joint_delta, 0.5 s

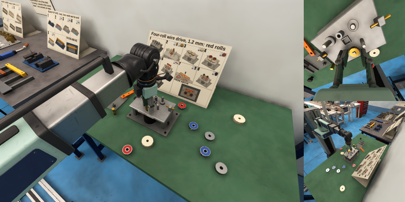R joints 6 95 79 79 0 -95 23, 663 -69 105, 0 0 -100, -49 -87 0, 36. Torso joints 650. Base. Camera 344 -295 546, 58 38 -72, 52 -85 -2

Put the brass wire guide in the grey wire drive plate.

R463580499499500420537500 B500500500
